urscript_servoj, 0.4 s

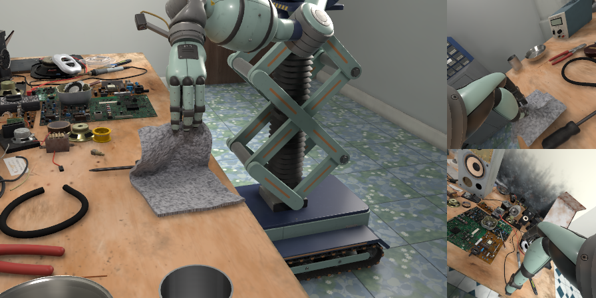R joints 97 16 -77 107 -117 102 -95, 506 31 278, 0 0 -100, 100 0 0, 96, tips 15 -12 123, 21 106 124, 4 106 125, -13 107 122. L joints 47 53 -16 63 13 -87 64, 562 708 116, 5 8 -100, -15 -99 -8, 5, tips 16 -35 124, 22 -55 127, 4 -55 125, -12 -48 122. Torso joints 286. Camera 721 1450 404, -28 -87 -41, -95 30 2
servoj([1.6963, 0.2713, -1.3381, 1.8744, -2.0463, 1.7823, -1.6512]) # right
rq_move(0) # right
set_thumb([0.015, -0.012, 0.123]) # right
set_index([0.021, 0.106, 0.124]) # right
set_middle([0.004, 0.106, 0.125]) # right
set_ring([-0.013, 0.107, 0.122]) # right
servoj([0.8145, 0.9312, -0.2819, 1.1024, 0.2217, -1.5259, 1.1235]) # left
rq_move(241) # left
set_thumb([0.016, -0.035, 0.124]) # left
set_index([0.022, -0.055, 0.127]) # left
set_middle([0.004, -0.055, 0.125]) # left
set_ring([-0.012, -0.048, 0.122]) # left
set_torso([0.286])

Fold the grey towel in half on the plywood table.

servoj([1.6954, 0.2718, -1.3387, 1.8748, -2.0471, 1.7817, -1.6510]) # right
servoj([0.7602, 0.9456, -0.3054, 0.9688, 0.2178, -1.3037, 1.1741]) # left
rq_move(255) # left
set_thumb([0.017, -0.053, 0.118]) # left
set_index([0.020, -0.042, 0.121]) # left
set_middle([0.004, -0.049, 0.123]) # left
